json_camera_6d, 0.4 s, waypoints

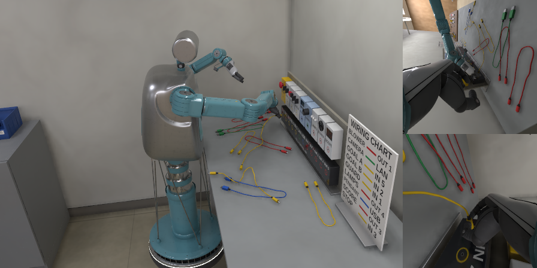R 441 -99 2065, 63 66 41, -14 -42 89, 2, tips 19 34 106, 19 57 107, 7 45 62. L 250 -316 2182, 73 59 34, -8 -43 90, 11, tips 17 -28 106, 18 -66 108, 6 -44 75. Base. Camera 921, -9 -89 -44
{"right": {"position": [0.441, -0.099, 2.065], "rotation": [-0.765, 0.621, 0.173, -0.142, -0.424, 0.894], "gripper": 0.002, "thumb": [0.019, 0.034, 0.106], "index": [0.019, 0.057, 0.107], "middle": [0.007, 0.045, 0.062]}, "left": {"position": [0.250, -0.316, 2.182], "rotation": [-0.676, 0.687, 0.265, -0.079, -0.426, 0.901], "gripper": 0.011, "thumb": [0.017, -0.028, 0.106], "index": [0.018, -0.066, 0.108], "middle": [0.006, -0.044, 0.075]}, "base": [0.000, 0.000, 0.000]}

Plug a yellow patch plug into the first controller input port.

{"right": {"position": [0.449, -0.098, 2.061], "rotation": [-0.765, 0.621, 0.173, -0.140, -0.422, 0.896], "gripper": 0.000, "thumb": [0.019, 0.049, 0.098], "index": [0.022, 0.043, 0.098], "middle": [0.007, 0.044, 0.063]}, "left": {"position": [0.250, -0.316, 2.182], "rotation": [-0.680, 0.680, 0.275, -0.067, -0.432, 0.899], "gripper": 0.012, "thumb": [0.017, -0.028, 0.107], "index": [0.018, -0.066, 0.107], "middle": [0.006, -0.044, 0.075]}, "base": [0.000, 0.000, 0.000]}
